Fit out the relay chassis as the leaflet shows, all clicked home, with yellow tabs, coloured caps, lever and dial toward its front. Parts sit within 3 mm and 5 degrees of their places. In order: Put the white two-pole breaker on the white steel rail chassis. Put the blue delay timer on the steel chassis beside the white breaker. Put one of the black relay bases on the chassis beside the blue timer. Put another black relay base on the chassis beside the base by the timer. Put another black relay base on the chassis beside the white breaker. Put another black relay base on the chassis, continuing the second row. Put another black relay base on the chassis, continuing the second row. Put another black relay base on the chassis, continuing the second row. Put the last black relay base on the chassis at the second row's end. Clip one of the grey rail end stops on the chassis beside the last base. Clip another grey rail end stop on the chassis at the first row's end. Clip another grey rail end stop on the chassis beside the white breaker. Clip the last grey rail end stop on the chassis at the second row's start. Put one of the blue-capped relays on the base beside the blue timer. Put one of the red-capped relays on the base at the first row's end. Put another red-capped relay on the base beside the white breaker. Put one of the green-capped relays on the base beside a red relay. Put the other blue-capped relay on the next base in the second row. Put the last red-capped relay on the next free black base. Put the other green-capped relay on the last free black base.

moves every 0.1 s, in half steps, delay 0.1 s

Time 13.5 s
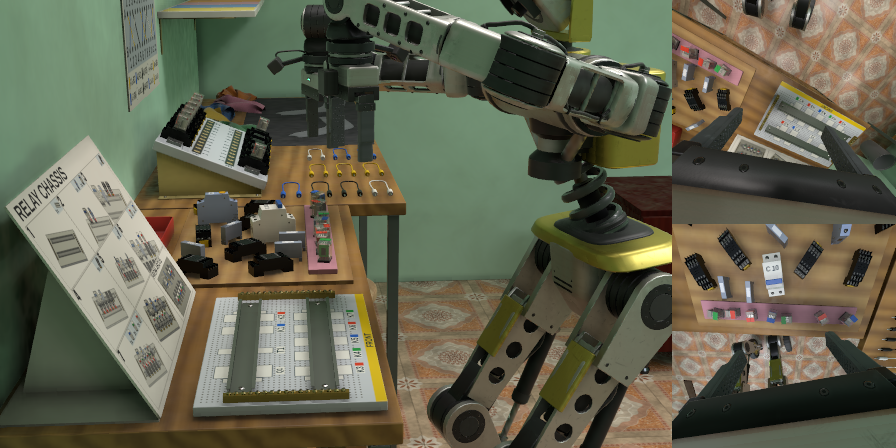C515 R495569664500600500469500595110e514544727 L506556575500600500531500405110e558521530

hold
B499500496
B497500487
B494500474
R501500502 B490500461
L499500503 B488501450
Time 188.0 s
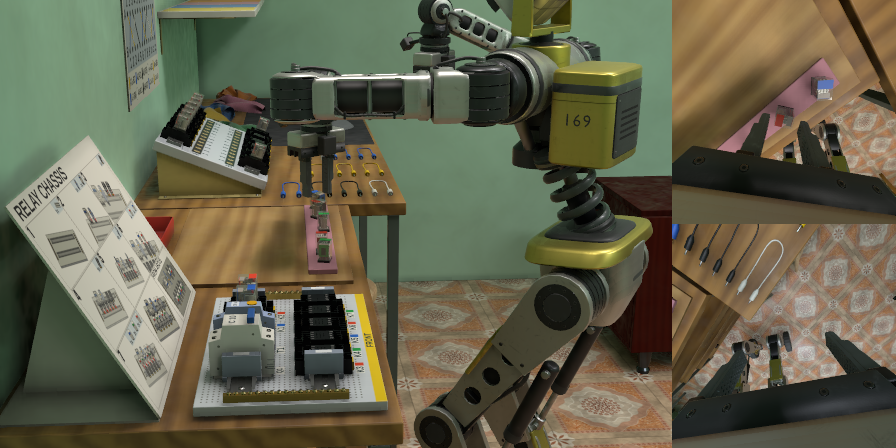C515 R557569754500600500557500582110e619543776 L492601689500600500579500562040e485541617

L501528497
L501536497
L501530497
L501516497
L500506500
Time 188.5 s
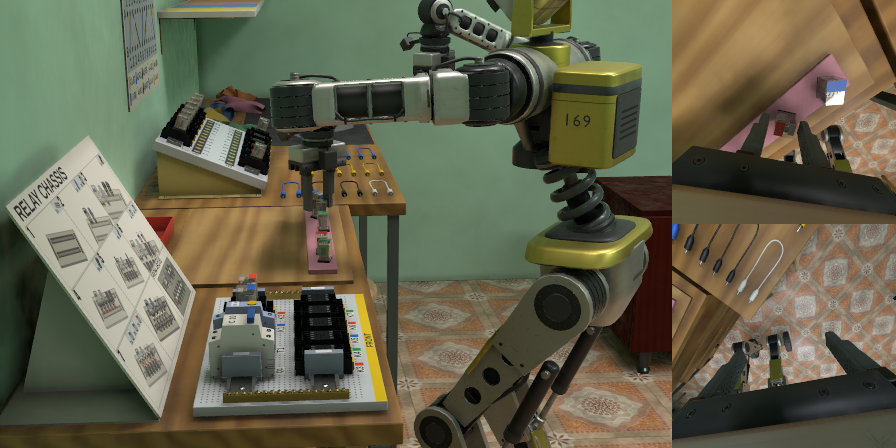C515 R557569754500600500557500582110e619543776 L492608688500600500579500562040e485545617

hold
hold
L500498500500500500460
hold
hold
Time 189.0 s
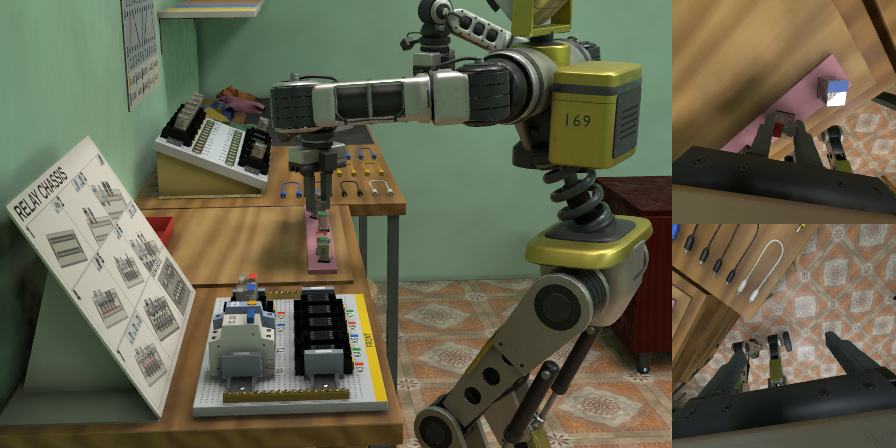C515 R557569754500600500557500582110e619543776 L492609688500600500579500562027e485545617

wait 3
L501490502
L502476499
L503458492500496500500
L502448481499492498500
L501452459499484498500
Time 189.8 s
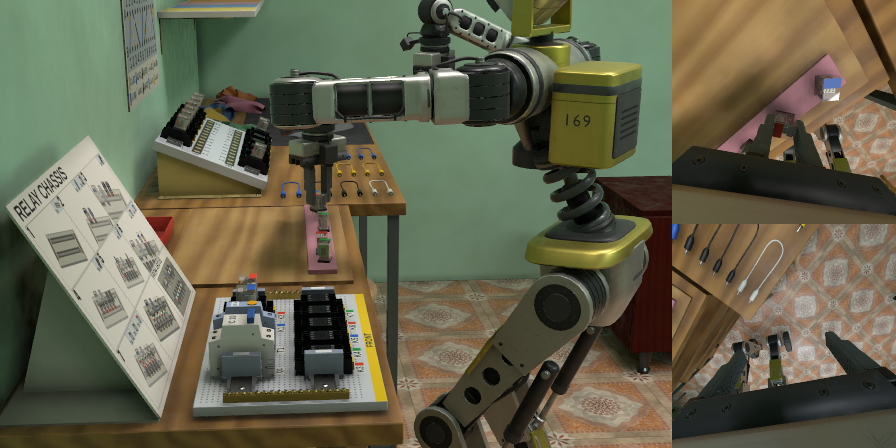C515 R557569754500600500557500582110e619543776 L492604688500600500578500563027e485543616

L498462436500474500500
L496476410500464500500
L495488390499456498500
L493496378499450498500
L491500374500448500500e540494373
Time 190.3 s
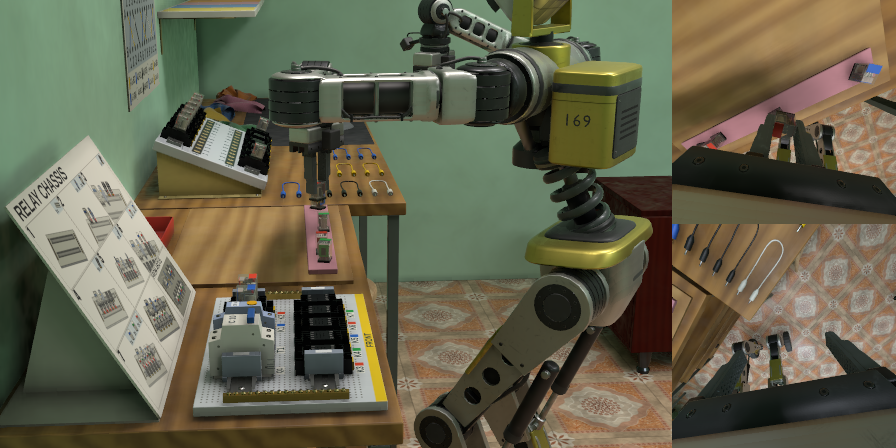C515 R557569754500600500557500582110e619543776 L492595668500600500558500582027e486539596

L495500372498448501500
L499498372497446499500
L499500372499446498500
L498500375499446498500
L497502373497448499500
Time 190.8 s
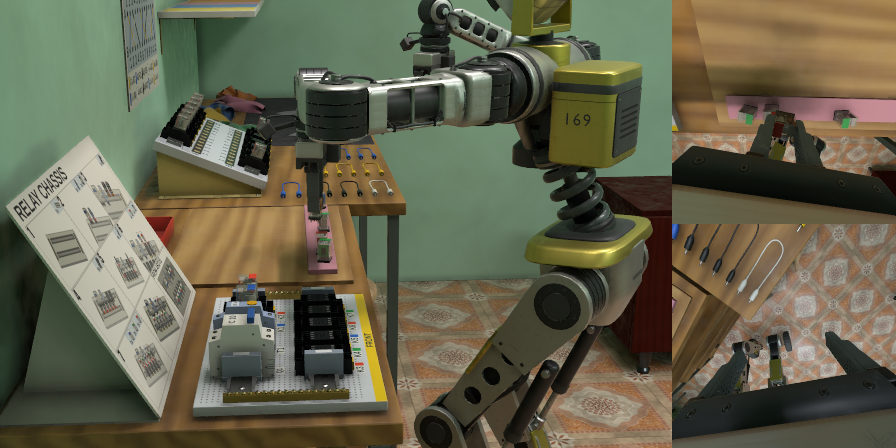C515 R557570754500600500557500582110e620543776 L491594633500600501511499599027e503539561

L495502372497448499500
L496500371500446500500
L500496369500446500500e622504444
Re497502499 L504496368498448501500e620510458
L505498367498448501500e611508474
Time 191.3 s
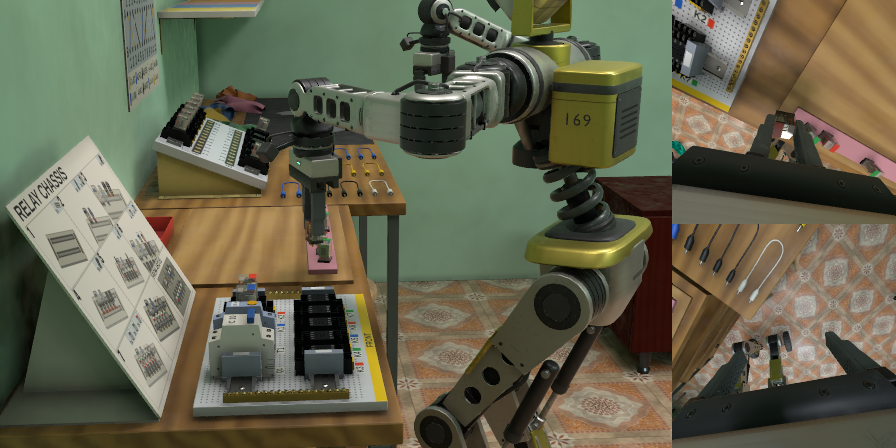C515 R557569754500600500557500582110e619543776 L491594598500600501461499592027e535540540

L504500363499446498500e597500483
L501500362499446498500e580500493
L500500365498448501500e564502498
L501500367498448501500e552504500
L502502368498446501500e537500501
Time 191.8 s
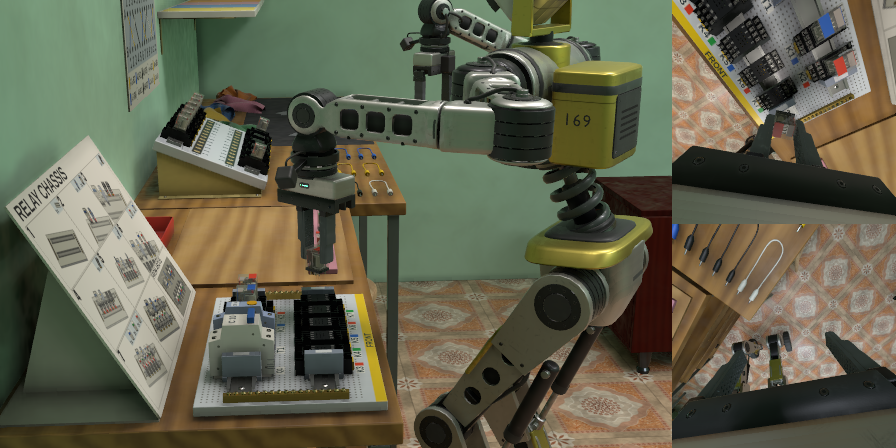C515 R557569754500600500557500582110e619544776 L493594561500600501421500561027e561541536

L504502372497448499500e523500501
L506502380497450499500
L506504389498452501500
L502504404498460501500
L499502420498468501500
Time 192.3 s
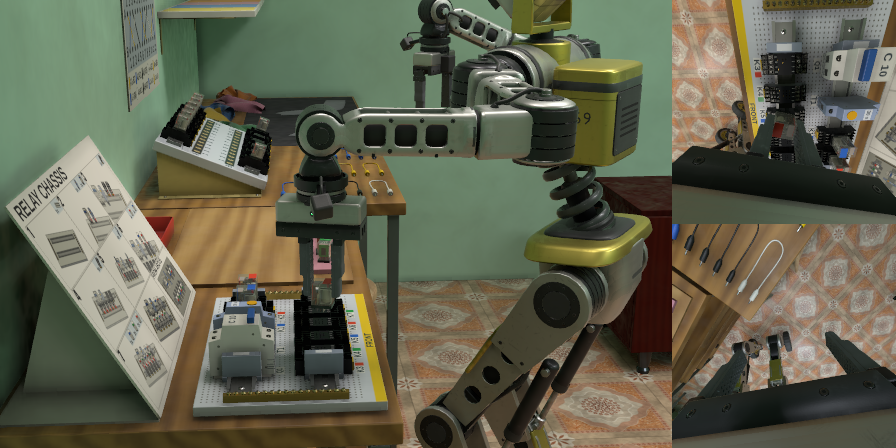C515 R557569754500600500557500582110e620543776 L495595527500600501401500517027e567541537

L497500441497476499500e484506499
L498502461499482498500e484508499
L497508477500490500500e488504499
L501516488
L500518496
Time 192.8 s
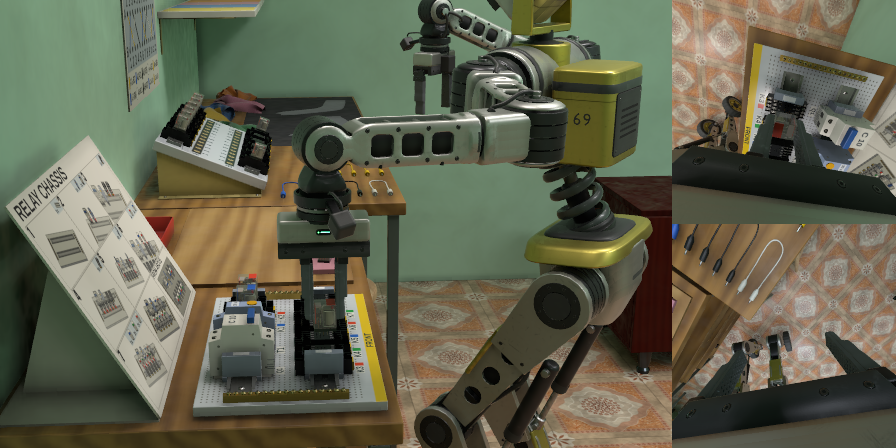C515 R557569754500600500557500582110e619543776 L496596512500600500400500496027e563542536

L499516498
L498512501
L500508500
L500504500
L500502500
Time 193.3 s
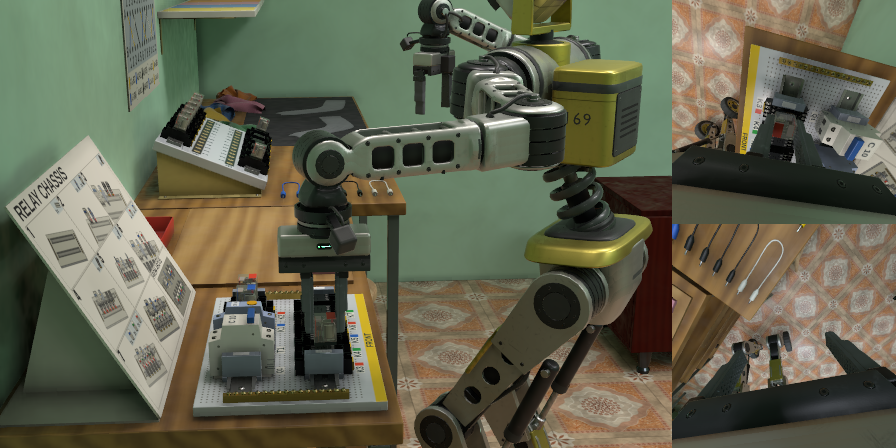C515 R557569754500600500557500582110e619543776 L496600511500600500400500496027e563543536

hold
hold
L500500500
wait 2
L498502501
L494504501
L496506500
L498508501
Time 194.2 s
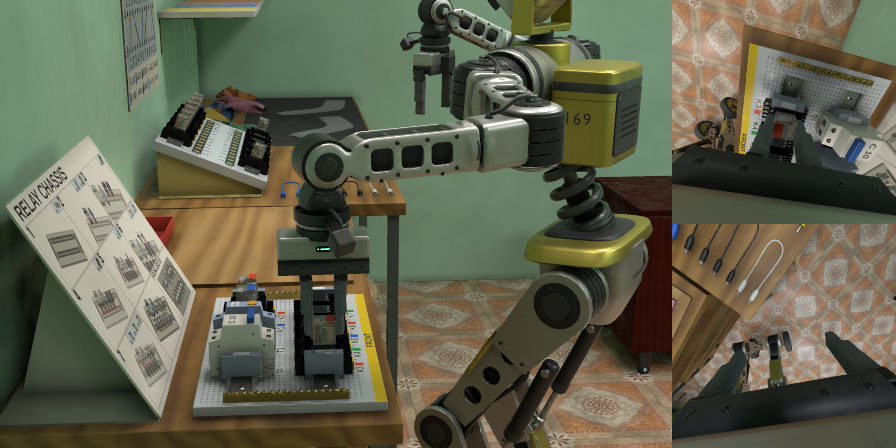C515 R557569754500600500557500582110e619543776 L495601511500600500400500496027e563543536

L501508502
L501508502
L500508500
L500508500500500500500
L499502503
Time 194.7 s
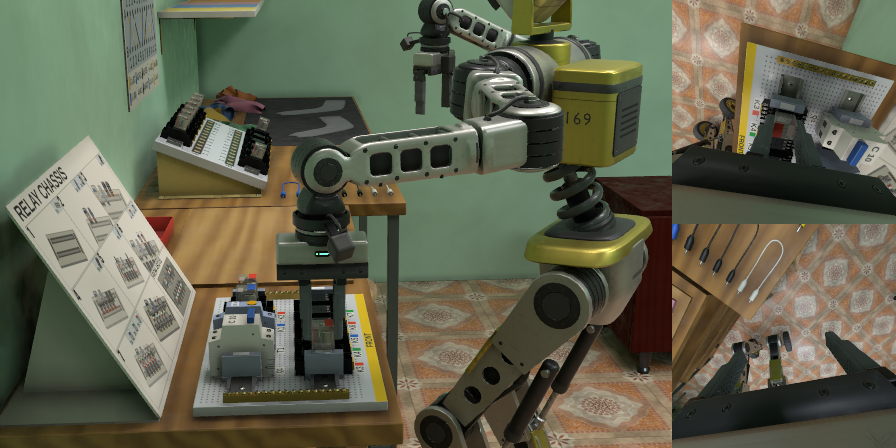C515 R557569754500600500557500582110e619543776 L495602511500600500400500496027e562543536

L499496503
L499494503
hold
hold
L499498503500500500515
L499498503500500500508
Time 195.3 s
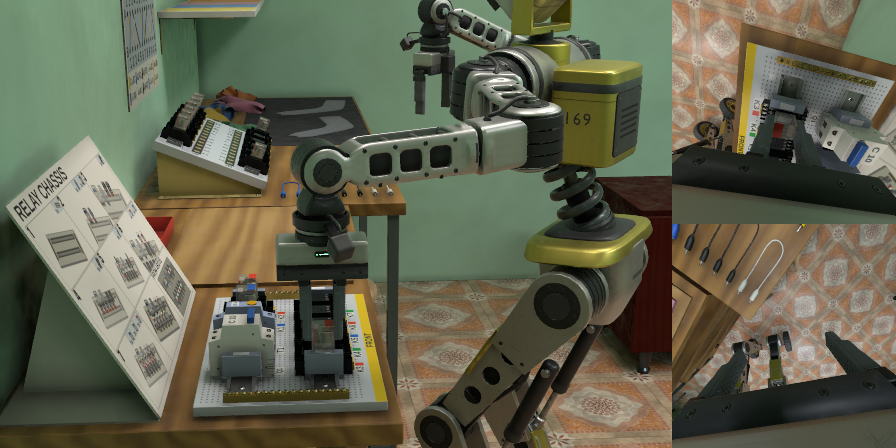C515 R557569753500600500557500582110e619543776 L495602511500600500400500496027e563543536

hold
L502498499
L502490499
L502478499
L500468504
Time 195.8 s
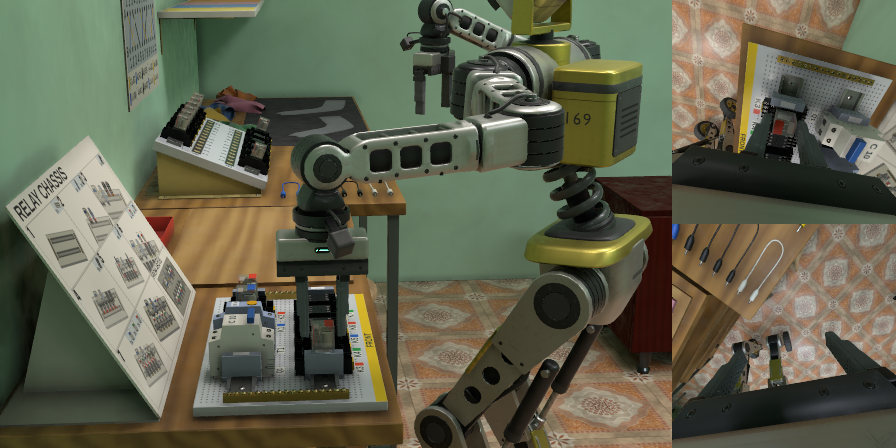C515 R557569754500600500557500582110e619543776 L495600512500600500400500496035e563542536

L501462515e504496500
L501470538500502500500
L500484561500504500500
L498492587500506500500
L495494608502506499500
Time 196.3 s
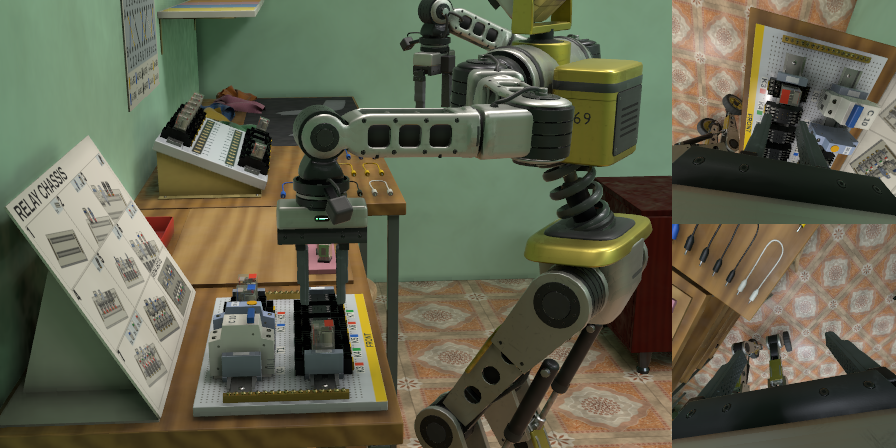C515 R557569754500600500557500582110e619543776 L495593522500600499400500498035e565541536

L497498621502506499500e500504500
L498502627500508500500e493510499
L501502628500508500500e481506498
L505502628502506499503e472500499
L504500629502506499500e454500499
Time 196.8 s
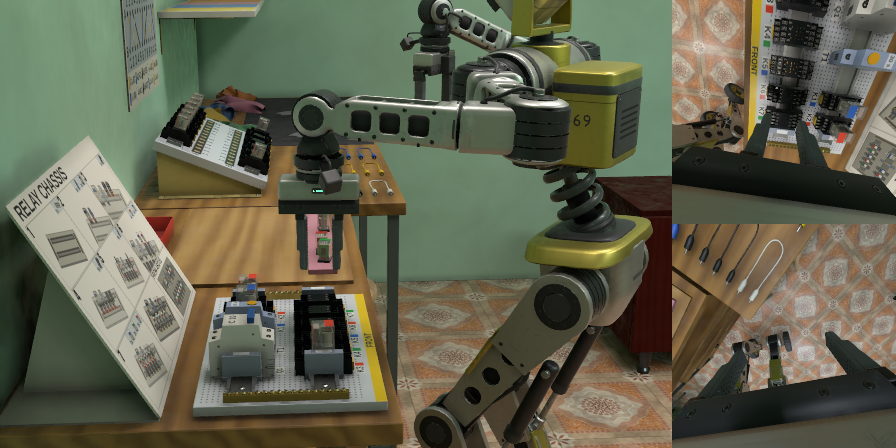C515 R557570754500600500557500582110e619544776 L494593555500600499400500504035e564541536

L500498631503508501495e437498501
Re497504499 L500502631503508501500e422500506
L500504631502508499500e405498513
L501504628502508499500e396496520
L505506623502506499500e392496531
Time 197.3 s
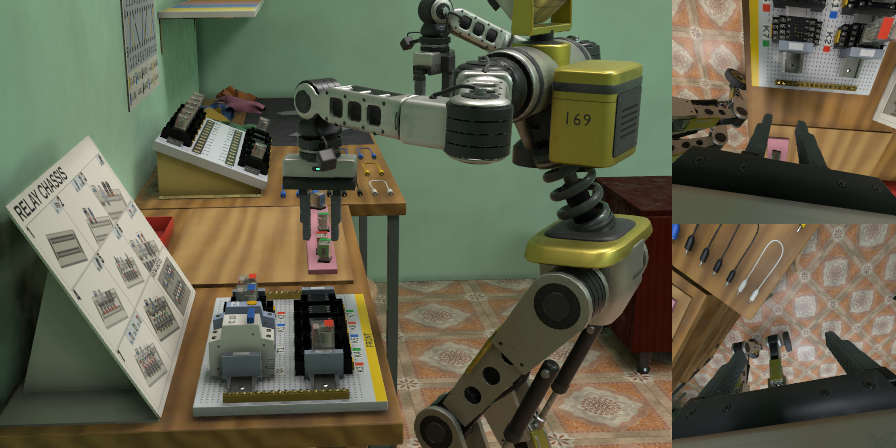C515 R557569754500600500557500582110e619544776 L494593594500600499401500512033e540540539

L508512611502506499500e397498540
L505520597502506499500
L505526574
L502528553501502502500
L501520533501502502500
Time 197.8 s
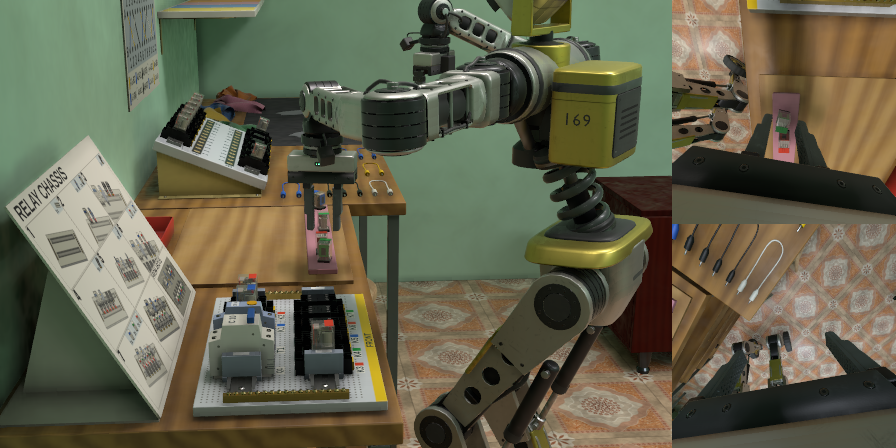C515 R557569754500600500557500582110e619544776 L495598616500600500401500516033e519540547

L500512518
hold
hold
L500500500
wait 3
L500508500
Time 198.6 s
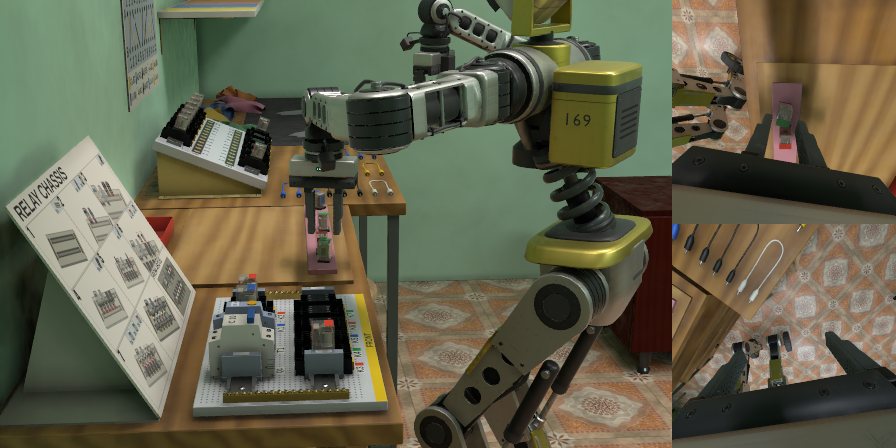C515 R557569754500600500557500582110e619544776 L495601620500600500401500517033e515540551

L500516500
L501528502
L503536501
L500530500
L500518500
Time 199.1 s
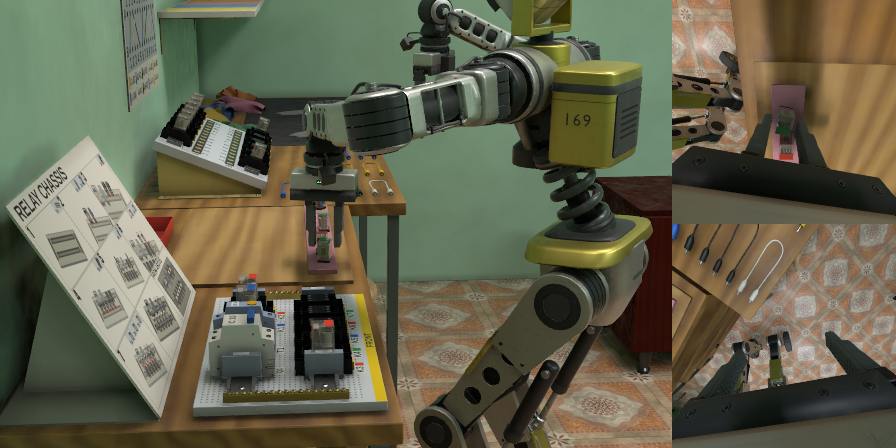C515 R557569754500600500557500582110e619544776 L496607620500600500401500517033e514541551

hold
L500502500
L500500500500500500467
hold
hold
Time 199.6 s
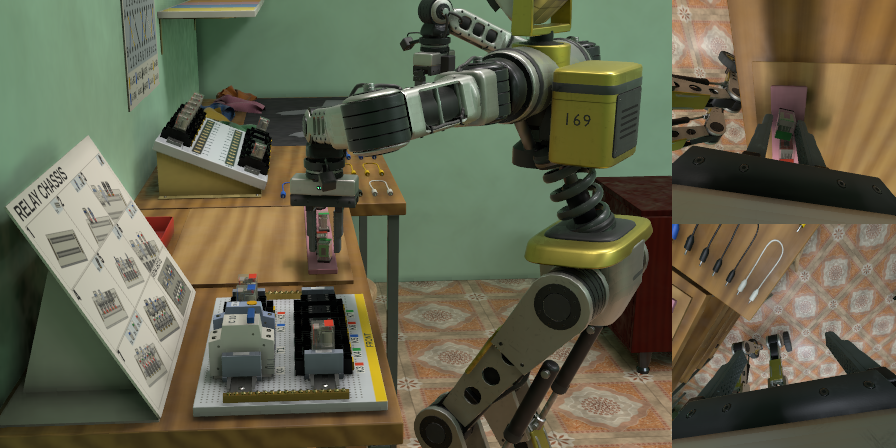C515 R557569754500600500557500582110e619544776 L496609620500600500401500517021e514541552

hold
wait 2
L500490500
L500478500
L499458494500504500500
L495442482500508500500
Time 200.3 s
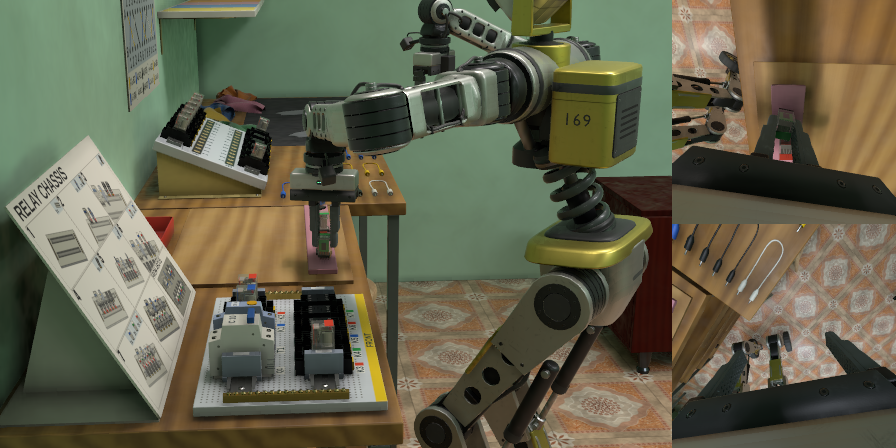C515 R557569754500600500557500582110e619544776 L496605620500600500401500517020e514541551

L494448458500516500500
L494464431499528498500
Re502500499 L493480404499538498500e591504450
L493490386500546500500e607508454
Re503494501 L493500378500552500500e613506462
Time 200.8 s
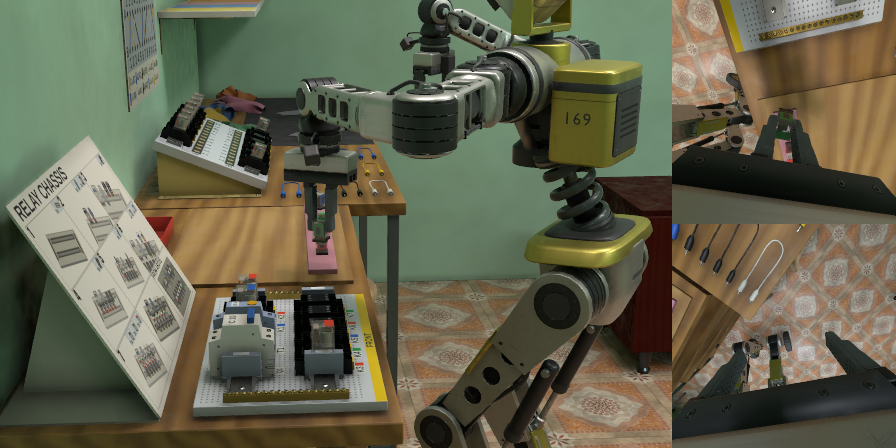C515 R557569754500600500557500582110e619544776 L494595599500600501411500545020e536540540

L492506371498554501500e605500473
L496506369498556501500e596498484
L499504368498556501500e584498493
L500502369500554500500e566498497
L498500370500554500500e552500500
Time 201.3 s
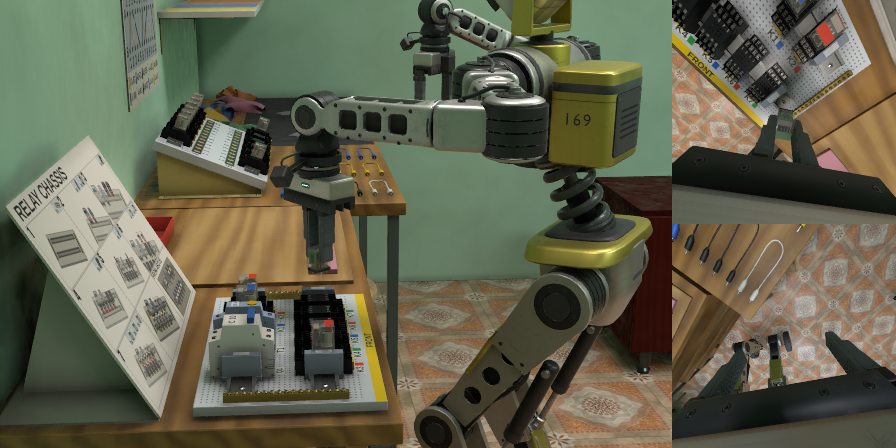C515 R557569754500600500557500582110e619543776 L494596567500600501440500580020e557540536

L496498371498554501500e532500501
L497498373498552501500e519500502
L499500386498546501500e507502501
L500500403498538501500
L499498428498528501500
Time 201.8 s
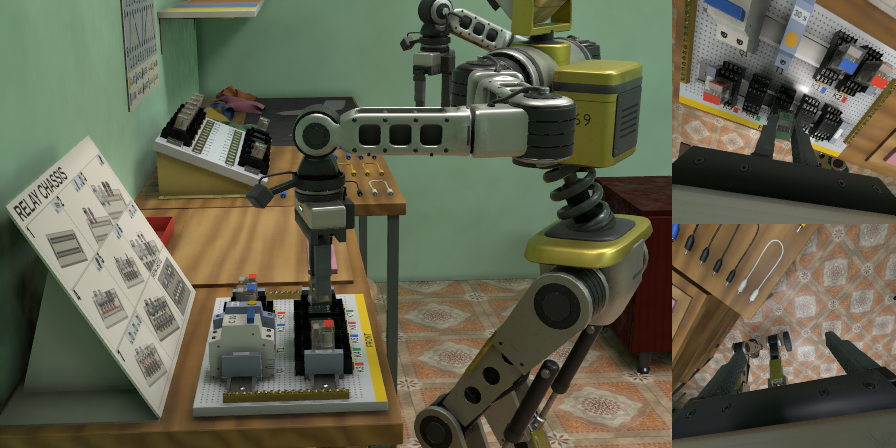C515 R557569754500600500557500582110e619543776 L494596533500600501482499598020e566541537

L499500451498522501500
L499506471497514499500
L500514487
L500518496500502500500
L502518499
